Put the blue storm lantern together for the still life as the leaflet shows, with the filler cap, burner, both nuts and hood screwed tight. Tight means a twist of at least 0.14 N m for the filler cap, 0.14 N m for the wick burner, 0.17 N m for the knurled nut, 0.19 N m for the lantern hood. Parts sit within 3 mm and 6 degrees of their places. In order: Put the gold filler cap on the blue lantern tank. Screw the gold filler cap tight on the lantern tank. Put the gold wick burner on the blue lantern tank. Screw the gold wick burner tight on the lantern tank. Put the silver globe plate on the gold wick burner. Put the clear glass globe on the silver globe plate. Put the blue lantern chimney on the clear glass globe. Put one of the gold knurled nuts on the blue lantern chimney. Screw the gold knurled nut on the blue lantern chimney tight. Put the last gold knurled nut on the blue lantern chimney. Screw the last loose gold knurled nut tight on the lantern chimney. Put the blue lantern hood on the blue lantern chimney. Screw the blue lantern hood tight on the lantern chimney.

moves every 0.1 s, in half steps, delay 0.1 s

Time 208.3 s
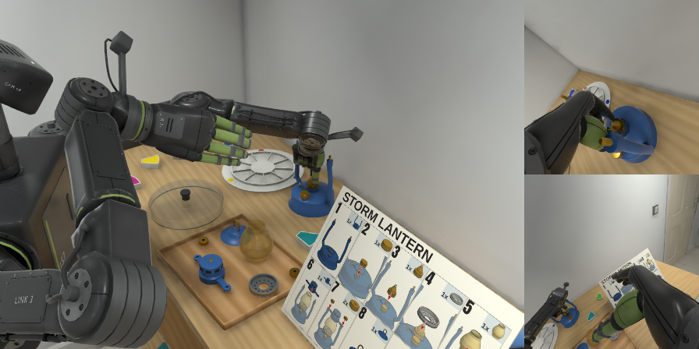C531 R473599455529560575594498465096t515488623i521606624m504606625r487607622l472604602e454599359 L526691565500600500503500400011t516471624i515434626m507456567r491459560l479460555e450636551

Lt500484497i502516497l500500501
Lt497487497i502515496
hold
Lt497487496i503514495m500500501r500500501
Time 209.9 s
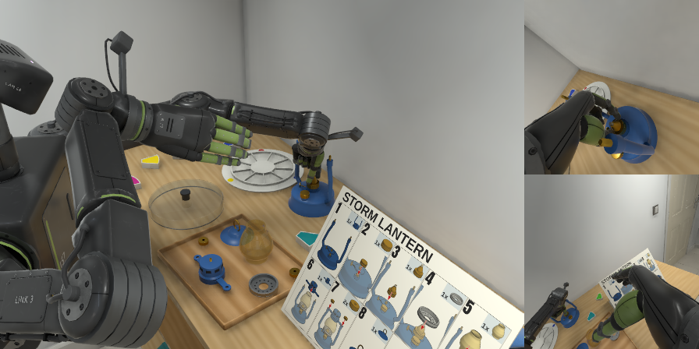C531 R473599455529560575594498465096t515488623i521606624m504606625r487607622l472604602e454599359 L526691565500600500503500400004t502466624i528439626m507455569r491459562l479460556e450636551

Lt513504500i489496500
Lt508499499i493502499
Lt504491498i499509498
Lt501485497i501515497
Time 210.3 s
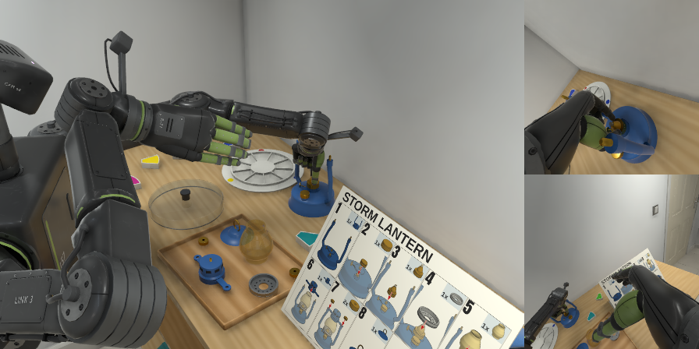C531 R473599455529560575594498465096t515488623i521606624m504606625r487607622l472604602e454599359 L526691565500600500503500400009t516469624i515436625m507455569r491459562l479460556e450636551

Lt497487497i502515497
Lt497488497
Li503514496
Lt498487496i504514495
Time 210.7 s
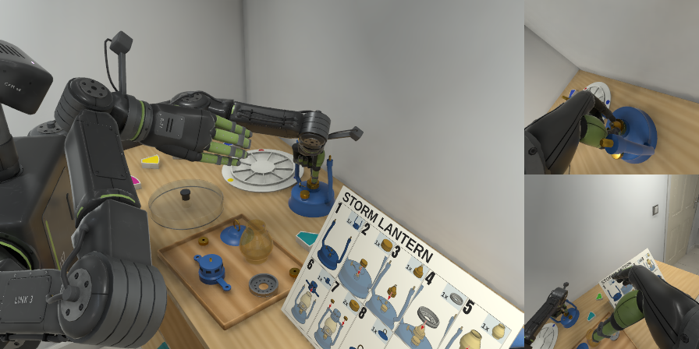C531 R473599455529560575594498465096t515488623i521606624m504606625r487607622l472604602e454599359 L526690565500600500503500400004t515466624i515439626m507455569r491459562l479460556e450636551

Lt497486496
Lt497485496i503514495
Li503515496
Lt499484497
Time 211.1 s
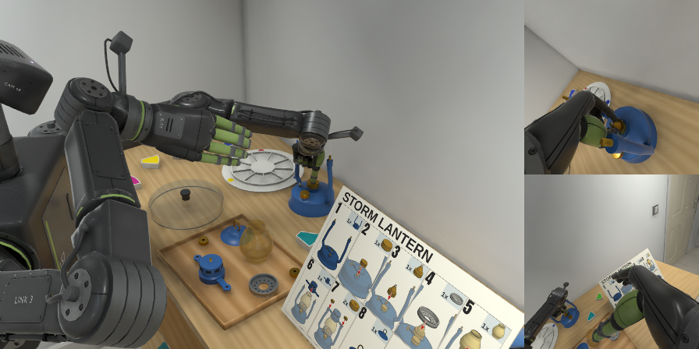C531 R473599455529560575594498465096t515488623i521606624m504606625r487607622l472604602e454599359 L526690565500600500503500400002t512465624i520440626m507455569r491459562l479460556e450636551

hold
Lt495498500i502501500
Lt494500500i504499500
Lt494502500i505497500
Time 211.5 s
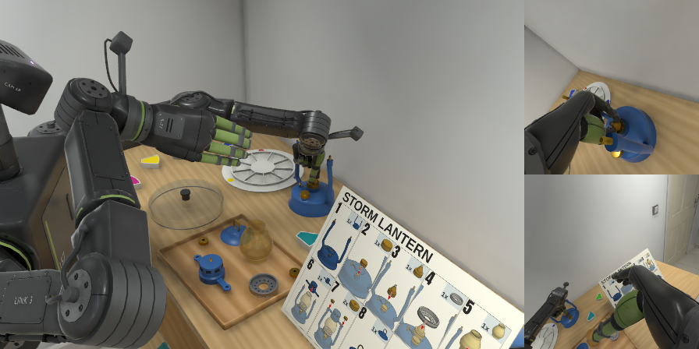C531 R473599455529560575594498465096t515488623i521606624m504606625r487607622l472604602e454599359 L526690565500600500503500400000t506463625i525443626m507455569r491459562l479460556e451636551

Lt497503500i502496500
Lt504506500i496494500
Lt510507500i490493500
Lt514506500i488495500
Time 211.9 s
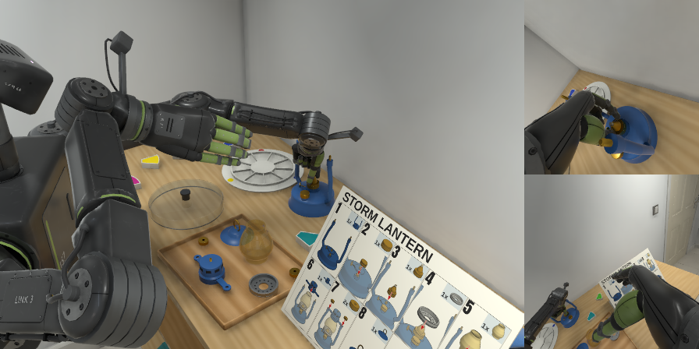C531 R473599455529560575594498465096t515488623i521606624m504606625r487607622l472604602e454599359 L526691565500600500503500400005t504467625i526438626m507455569r491459562l479460556e450636551

Lt510501499i491499499
Lt505494498i497507498
Lt502487497i501513497
Lt501485497i502515497
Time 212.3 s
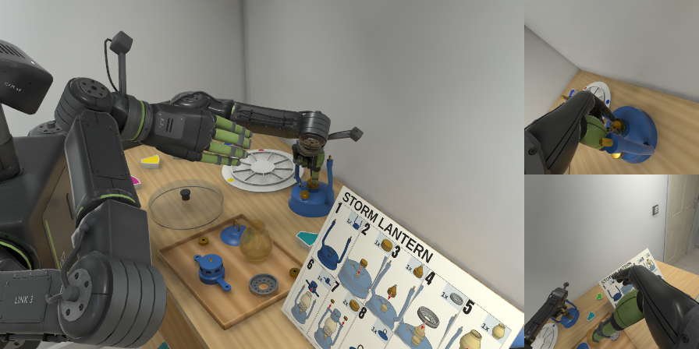C531 R473599455529560575594498465096t515488623i521606624m504606625r487607622l472604602e454599359 L526691565500600500503500400006t516467624i516438625m507455569r491459562l479460556e450636551

Lt497488497i502514497
Lt497488496
Lt497487496i503514495
Li504514495
